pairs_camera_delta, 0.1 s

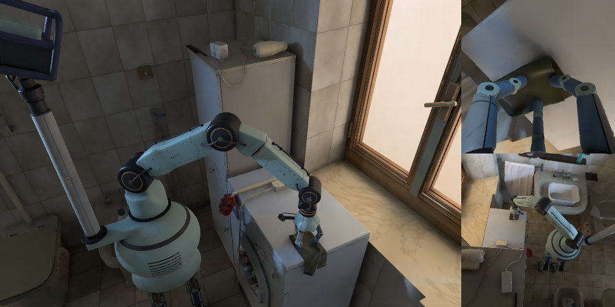R 282 330 1127, 6 82 56, 60 -48 64, 44, tips 0 -30 147, 26 15 147, -26 15 146. Camera 940, -6 -82 -56

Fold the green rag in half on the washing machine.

position x=+6 y=+11 z=-12 rotation rx=-0.4 ry=+0.1 rz=+0.0 grip=+1 thumb thumb_x=+0 thumb_y=+0 thumb_z=+0 index index_x=+0 index_y=+0 index_z=+1 middle middle_x=-2 middle_y=+0 middle_z=+1
